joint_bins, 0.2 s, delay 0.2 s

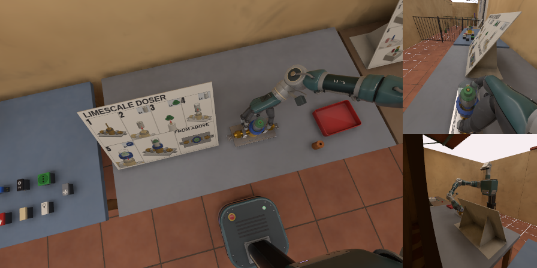R joints 99 25 -134 73 -8 56 118, 514 -18 75, -53 15 -84, 27 96 0, 74, tips 15 2 124, 24 91 126, 6 91 125, -10 40 66, -22 40 59. Torso joints 713. Base. Camera 329 243 832, 27 -6 -96, -25 -97 -1

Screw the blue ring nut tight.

116 118 143 106 110 158 119 195 128 128 128 128 128 128 128 128 128 128 128 128 128 128 128 130 128 128 128
